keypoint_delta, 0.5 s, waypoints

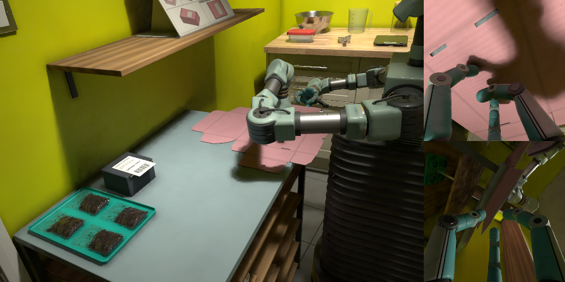R 369 613 1418, -49 0 -87, 0 -100 0, 32, tips 0 -24 146, 21 12 146, -21 12 146. L 209 596 1125, 1 100 0, -88 1 47, 47, tips 0 -21 119, 31 -19 146, -33 -19 146. Base. Camera 1413, -4 48 88, 100 8 0

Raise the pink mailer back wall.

R434570519497443494510438518t500501500i500500500m500500500 L501507500493499501501500497t500500500i500500500m499500501 B500500500
